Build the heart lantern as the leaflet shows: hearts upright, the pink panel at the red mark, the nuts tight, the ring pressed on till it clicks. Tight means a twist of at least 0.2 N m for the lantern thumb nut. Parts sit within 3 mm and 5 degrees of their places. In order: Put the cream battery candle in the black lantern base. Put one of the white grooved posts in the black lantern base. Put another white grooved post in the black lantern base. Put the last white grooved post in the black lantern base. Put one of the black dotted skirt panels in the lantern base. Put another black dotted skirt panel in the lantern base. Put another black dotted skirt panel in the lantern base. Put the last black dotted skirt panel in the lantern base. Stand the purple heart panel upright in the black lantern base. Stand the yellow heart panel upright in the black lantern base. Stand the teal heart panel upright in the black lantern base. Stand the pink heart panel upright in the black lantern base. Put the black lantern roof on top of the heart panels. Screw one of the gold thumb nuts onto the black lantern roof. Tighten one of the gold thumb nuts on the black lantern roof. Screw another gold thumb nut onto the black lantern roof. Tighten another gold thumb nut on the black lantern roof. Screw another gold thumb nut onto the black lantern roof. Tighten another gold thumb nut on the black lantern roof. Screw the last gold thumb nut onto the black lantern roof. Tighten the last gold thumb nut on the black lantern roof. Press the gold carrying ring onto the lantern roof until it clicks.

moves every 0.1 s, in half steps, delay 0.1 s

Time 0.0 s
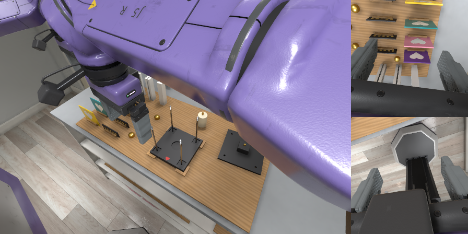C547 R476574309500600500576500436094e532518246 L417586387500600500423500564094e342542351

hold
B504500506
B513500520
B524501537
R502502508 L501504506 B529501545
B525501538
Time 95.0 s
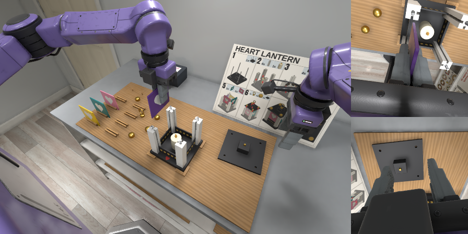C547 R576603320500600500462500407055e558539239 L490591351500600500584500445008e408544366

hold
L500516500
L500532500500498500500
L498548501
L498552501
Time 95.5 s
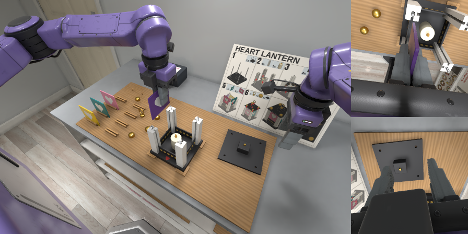C547 R576603320500600500462500407055e558539239 L490595351500600500584500446008e407546366

L498546501
L500536500
L500524500
L500518500
L498512501
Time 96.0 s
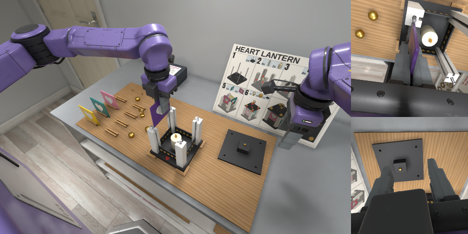C547 R576603320500600500462500407055e558539239 L490603351500600500584500446008e407550366

hold
hold
hold
L500520500
L500544500
L500576500
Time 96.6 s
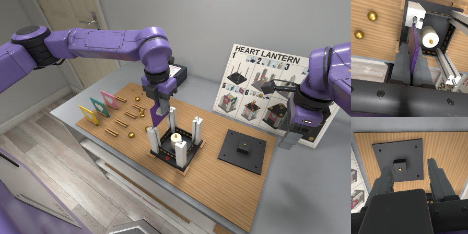C547 R576603320500600500462500407055e558539239 L490605351500600500584500446008e407552367

L500590500
L500584500
L500566500
L500544500
L500530500
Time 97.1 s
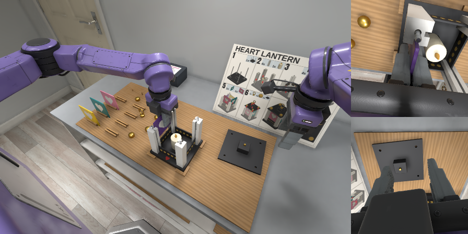C547 R576603320500600500462500407055e558539239 L490622351500600500584500446008e407560366

L500518500
L500508500
hold
hold
L500502500498500501517
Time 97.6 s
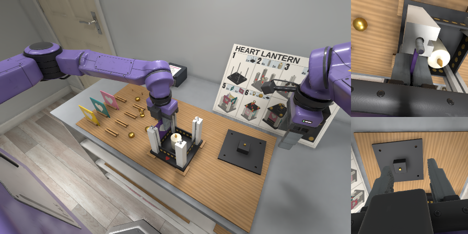C547 R576603320500600500462500407055e558539239 L490624351500600500584500446008e407561366

hold
hold
hold
L499488498
L499470498
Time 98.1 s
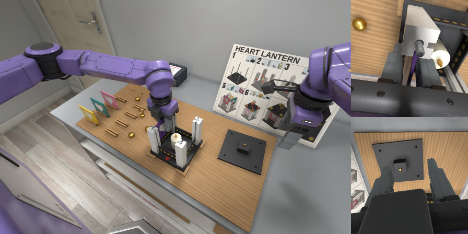C547 R576603320500600500462500407055e558539239 L490625351500600499584500446025e408561366

L500442500500498500500
L496416501
L479408508500488500500
L447422518500474500500e447472518
L413452530500456500500
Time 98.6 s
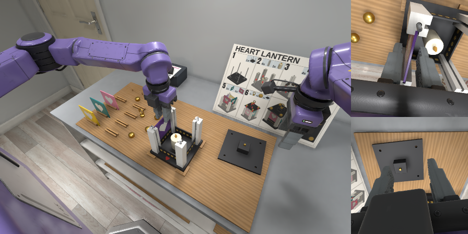C547 R576603320500600500462500407055e558539239 L488611352500600500586500449025e406555367

L389484539500444500500
L377508543500438500500
L373520543501436502500
L373522543499436503500
L372522541499436503500
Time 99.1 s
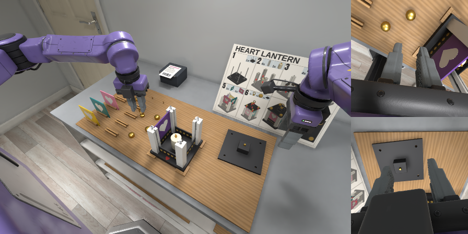C547 R576603320500600500462500407055e558539239 L462609361501600500600499493025e378556370

L370522542499436503500
L370524542499436503500
L371524543501436502500
L373524543501436502500
L373522543501436502500
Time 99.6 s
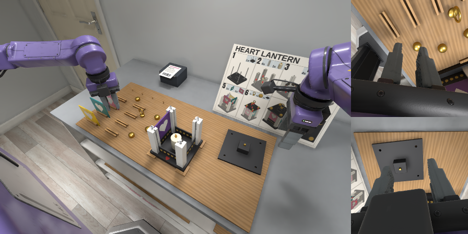C547 R576603320500600500462500407055e558539239 L435613369501600500592499539025e351558362

L373522543498436501500
L373522543498436501500
L373522543498436501500
L386520538501442502500
L409516530501454502500
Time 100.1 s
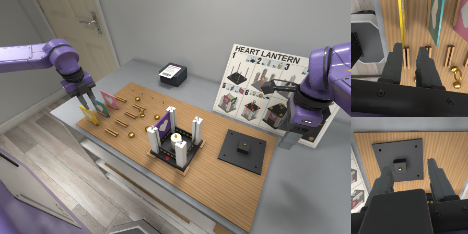C547 R576603320500600500462500407055e558539239 L408618378501600500564500577025e330555346

L441510520501470502500
L470506511
hold
L498500501
hold
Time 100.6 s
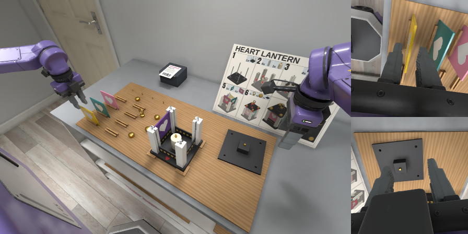C547 R576603320500600500462500407055e558539239 L400619381500600500553500585025e326554341

L500498500500500500500
L500508500
L500520500
L501540502
L501558502
L501568502
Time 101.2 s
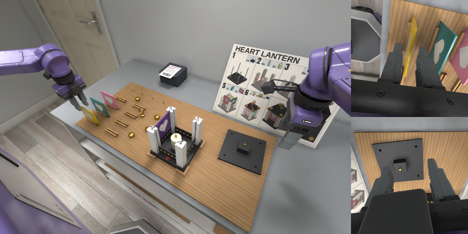C547 R576603320500600500462500407055e558539239 L400623381500600500553500585025e327555342

L501570502
L501560502
L502546499
L500530500
hold
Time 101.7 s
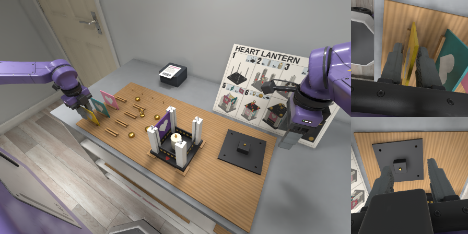C547 R576603320500600500462500407055e558539239 L400637381500600500553500585025e329557345

hold
hold
L500500500501500502476
hold
hold
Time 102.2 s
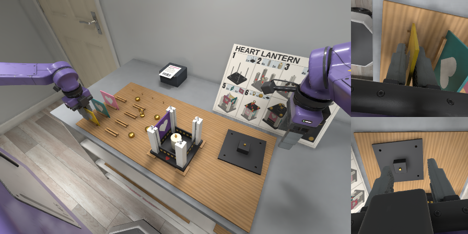C547 R576603320500600500462500407055e558539239 L400638381500600500553500585008e329557345

hold
L500502500
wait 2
L502482499
L506460498
L525432493
L548418486
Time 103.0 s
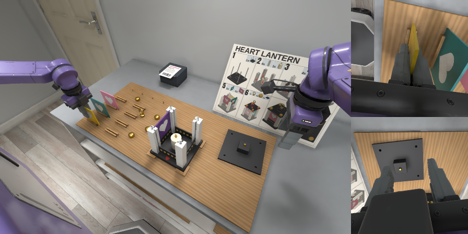C547 R576603320500600500462500407055e558539239 L401634381499600500553500585008e329557345

L580420479e537504537
L601432473e556512554
L615444470
L620446468
L620446468
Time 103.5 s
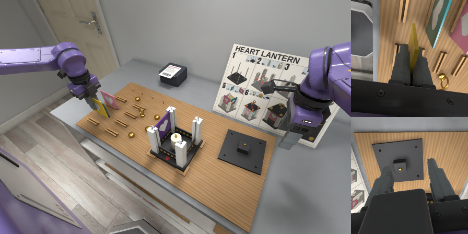C547 R576603320500600500462500407055e558539239 L422618376499600500553500585008e341558356

L618446467
L618448467
L618448467501502497500
L620448466e614496537
L620448466e617490529
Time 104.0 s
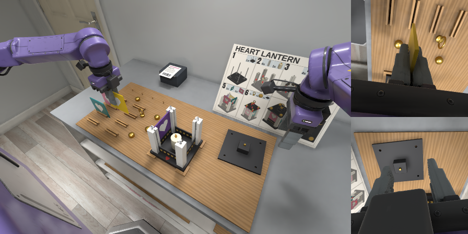C547 R576603320500600500462500407055e558539239 L445607370499600500554500584008e359557366

L618448467
L619448469
L620450468
L622454468
L622460468
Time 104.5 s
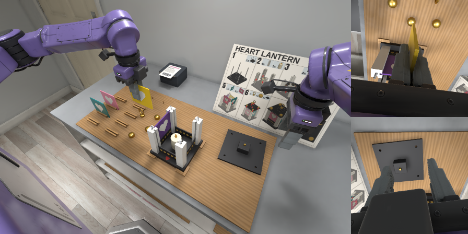C547 R576603320500600500462500407055e558539239 L471596363499600501554500584008e385553370

L624468467
L626478466
L622488468
L603494473
L578498480
